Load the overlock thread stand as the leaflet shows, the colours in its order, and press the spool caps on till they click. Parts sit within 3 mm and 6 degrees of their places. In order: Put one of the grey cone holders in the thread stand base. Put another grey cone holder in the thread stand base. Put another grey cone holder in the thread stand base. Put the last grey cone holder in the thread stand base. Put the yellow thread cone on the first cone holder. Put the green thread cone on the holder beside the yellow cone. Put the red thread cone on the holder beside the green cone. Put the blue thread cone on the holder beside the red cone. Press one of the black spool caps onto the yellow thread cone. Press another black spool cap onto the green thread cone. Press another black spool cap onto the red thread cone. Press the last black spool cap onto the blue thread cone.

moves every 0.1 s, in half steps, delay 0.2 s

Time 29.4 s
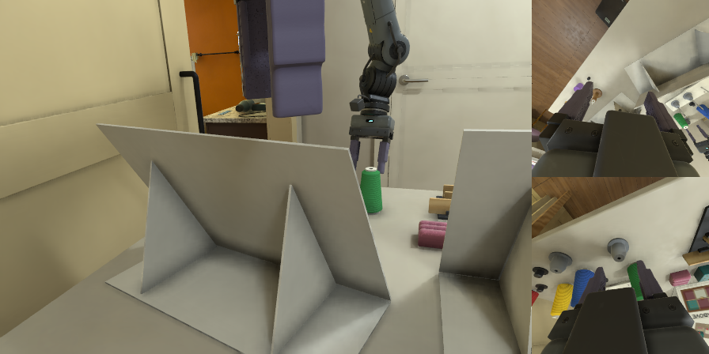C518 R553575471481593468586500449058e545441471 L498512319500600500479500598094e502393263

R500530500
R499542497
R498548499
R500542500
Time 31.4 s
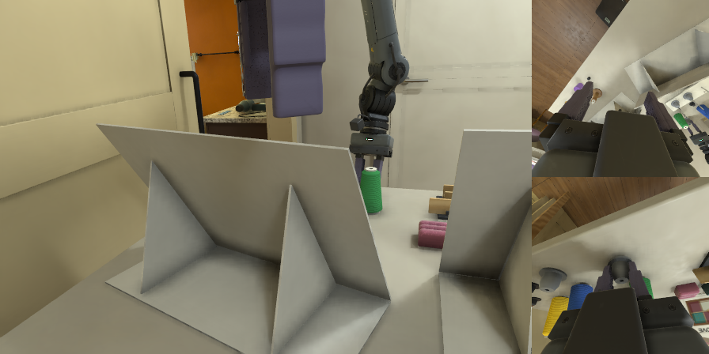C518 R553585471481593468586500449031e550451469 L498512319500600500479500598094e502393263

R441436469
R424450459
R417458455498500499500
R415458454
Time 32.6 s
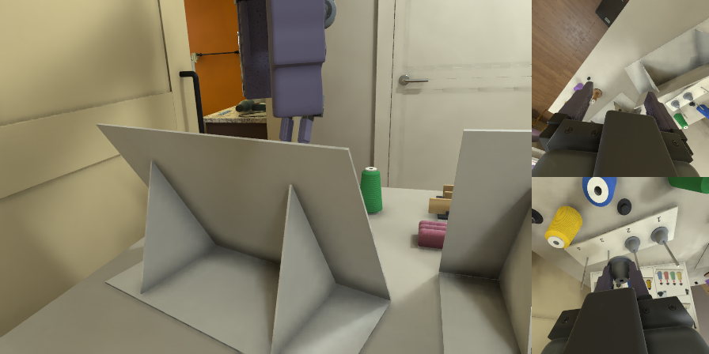C518 R506554446481593468586500449031e531415469 L498512319500600500479500598094e502393263

R449496472
R473514487
R490514494
hold
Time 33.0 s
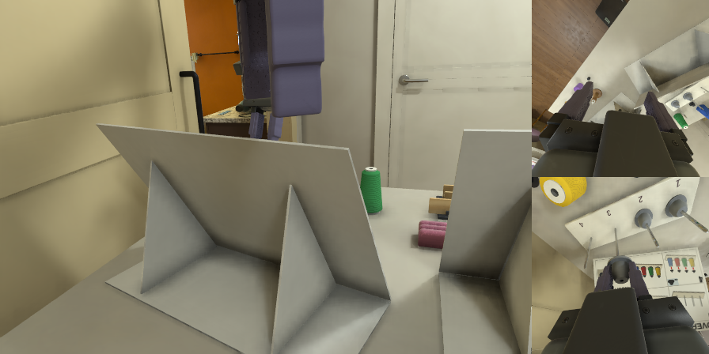C518 R492551438481593468586500449031e531413468 L498512319500600500479500598094e502393263

hold
hold
R501506503
R501512503
R501518503
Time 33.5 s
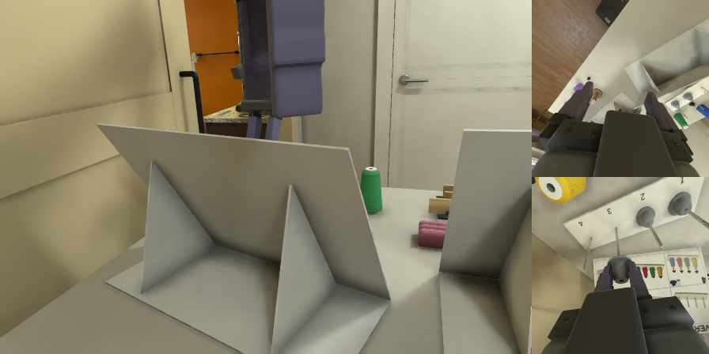C518 R491552438481593468586500449031e531416469 L498512319500600500479500598094e502393263

R500520500
R500524500
R500530500
R500548500
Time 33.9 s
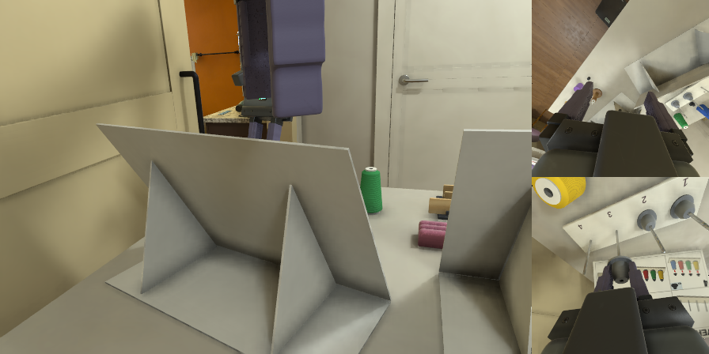C518 R491555438481593468586500449031e532420469 L498512319500600500479500598094e502393263

R500566500
R500576500
R500576500
R500568500
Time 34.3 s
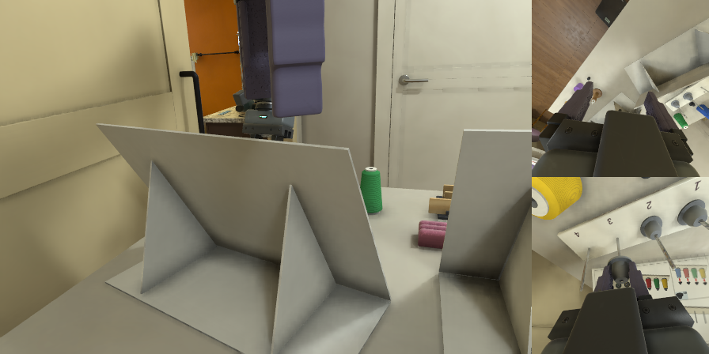C518 R491564438481593468586500449031e534432470 L498512319500600500479500598094e502393263

R500556500
R500540500
R502526501
R501512503
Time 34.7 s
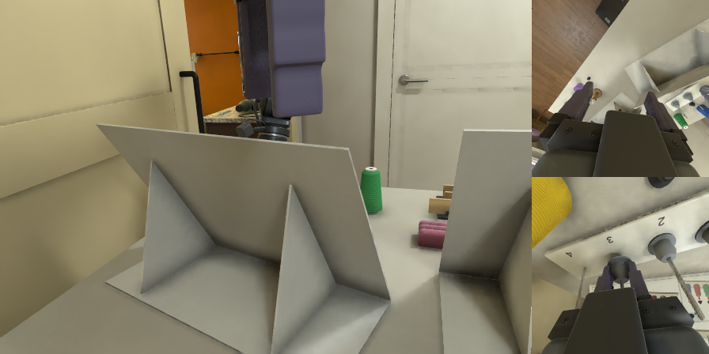C518 R491580438481593467586500449031e538448468 L498512319500600500479500598094e502393263

R500504500
hold
hold
R500502500500500500527
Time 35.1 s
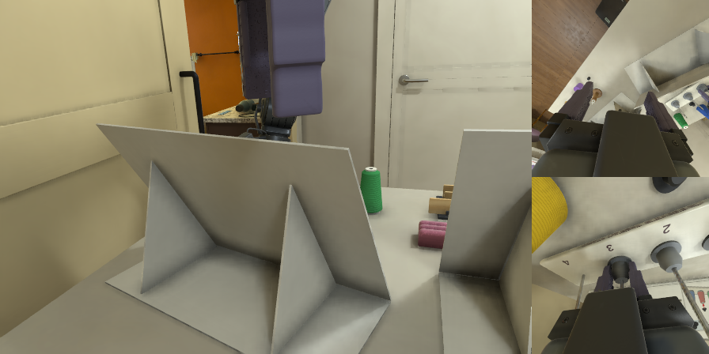C518 R491584438481593467586500449031e538452467 L498512319500600500479500598094e502393263

hold
hold
hold
hold
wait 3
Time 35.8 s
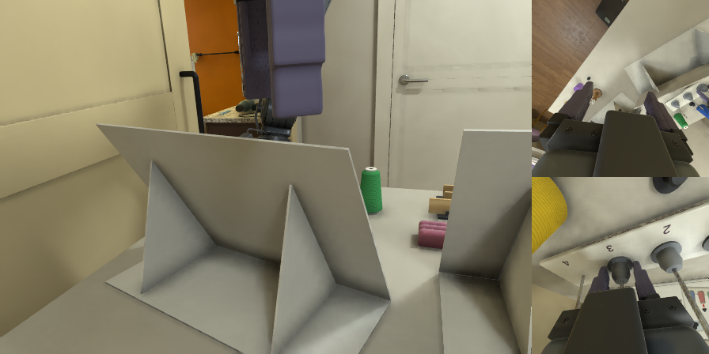C518 R491585438481593468586500449052e538452467 L498512319500600500479500598094e502393263

R499490502
R499476502
R499454502
R503430503
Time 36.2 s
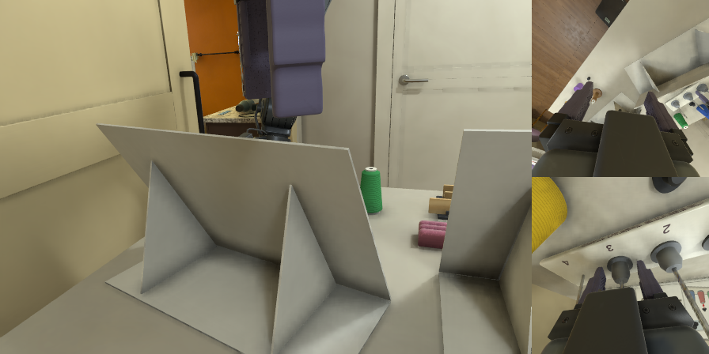C518 R491584438481593468586500449058e538451467 L498512319500600500479500598094e502393263

R510416517500502500500
R524416536500504500500
R538434555500506500500
R547462574500508500500
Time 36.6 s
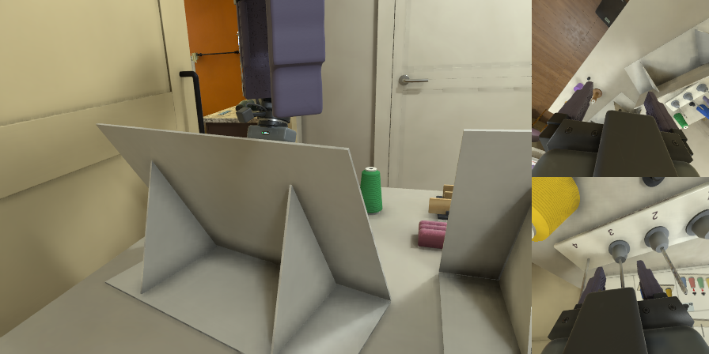C518 R492570440480593468585500448058e535435470 L498512319500600500479500598094e502393263

R554484583498508499500
R557496587498508499500
R556502589500510500500
R556502589500510500500
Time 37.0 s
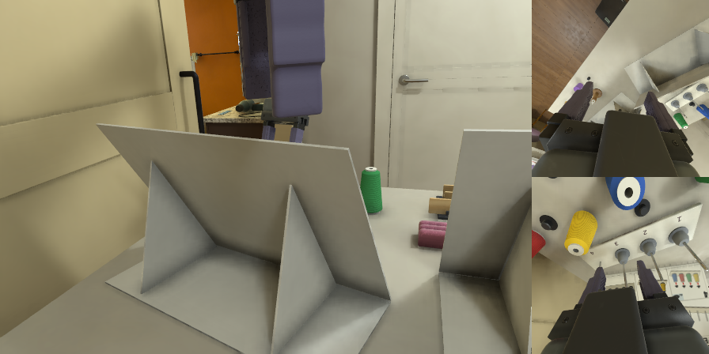C518 R502560455479593469582500443058e532420469 L498512319500600500479500598094e502393263

R557508587500508500500
R555518586500508500500
R549538575500508500500
R536558554501506503500
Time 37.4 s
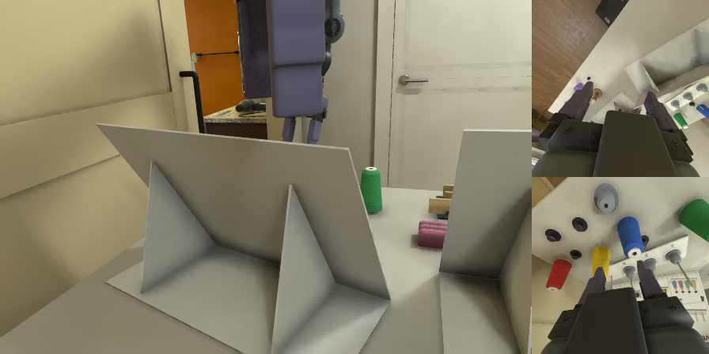C518 R514560475477593471578500438058e534423470 L498511319500600500479500598094e502393263

R522564531
R509552515500502500500
R500530506
R499512502
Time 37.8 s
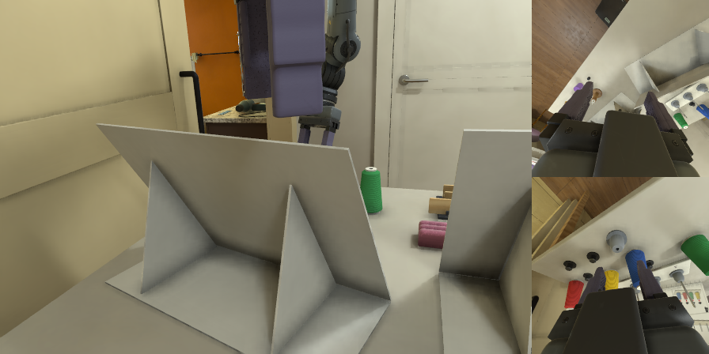C518 R523571487475593471576500435058e541438471 L498512319500600500479500598094e502393263

hold
hold
R500514500
R500530500
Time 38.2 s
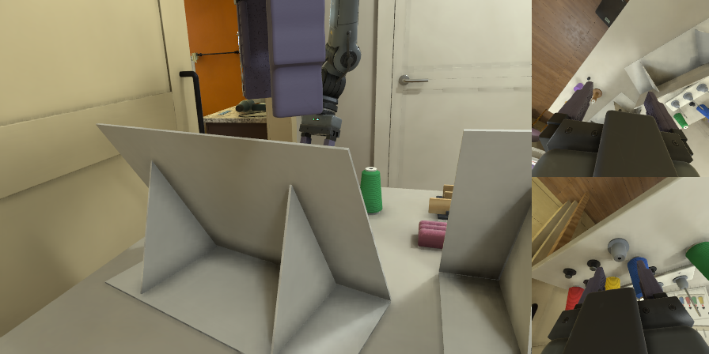C518 R523575488475593471575500434058e543442470 L498512319500600500479500598094e502393263

R501544498
R500548500
R500542500
R500528500
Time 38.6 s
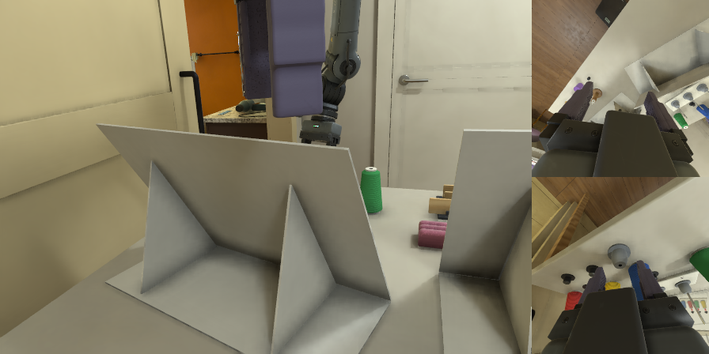C518 R523581488475593471575500434058e544448469 L498512319500600500479500598094e502393263

R499514502
hold
hold
hold
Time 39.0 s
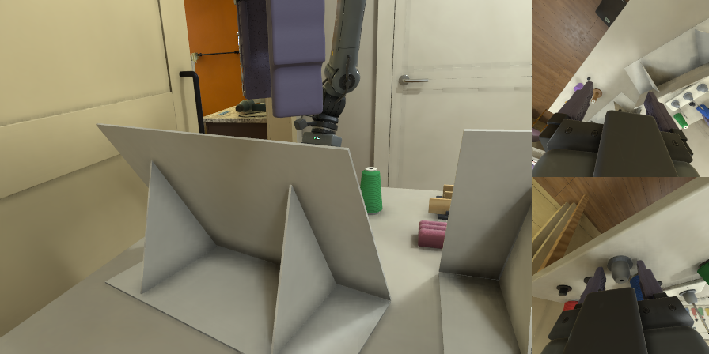C518 R523588488475593471575500434058e546456467 L498512319500600500479500598094e502393263

R500500500501500498460
R500500500501500498460
R500500500500500500460
hold
R500500500
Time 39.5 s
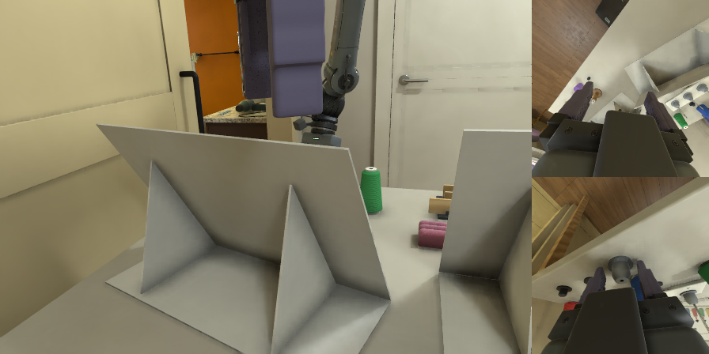C518 R523588488476593472575500434058e546455467 L498512319500600500479500598094e502393263

R500500500500500500460
R500500500500500500466
hold
R500490500
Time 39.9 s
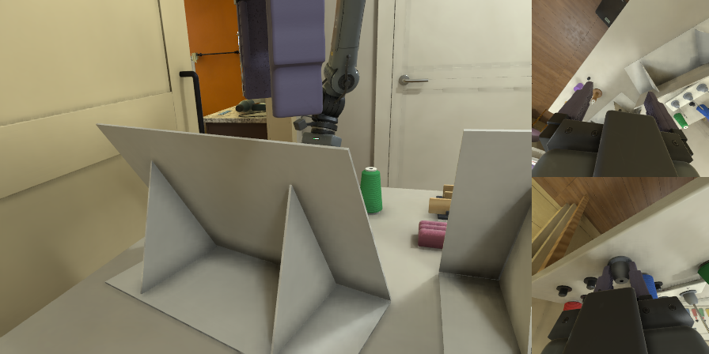C518 R523588488476593472575500434031e546456467 L498512319500600500479500598094e502393263

R500474500
R497450501
R496424498
R487410490
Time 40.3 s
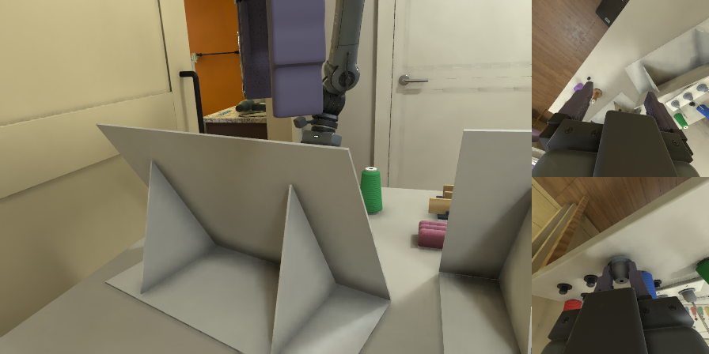C518 R523586488476593472575500434031e545452468 L498512319500600500479500598094e502393263

R472406478
R454420459
R438440446
R427458437
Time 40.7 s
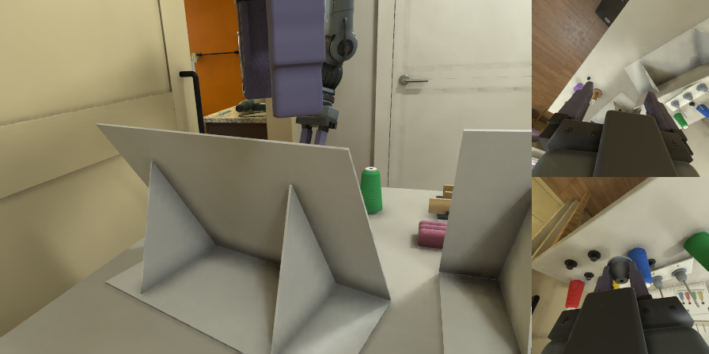C518 R520567486476593472575500434031e538432471 L498512319500600500479500598094e502393263

R422468433
R418474431500500500500
R418476431
R420476432
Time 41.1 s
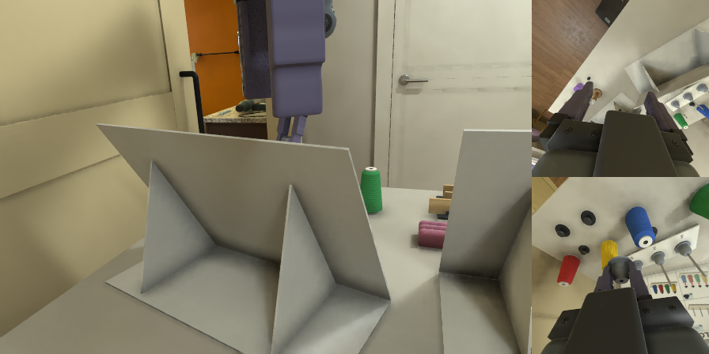C518 R507557474476593472575500434031e532418469 L498512319500600500479500598094e502393263

R420478432
R419482434
R423488435
R439498449
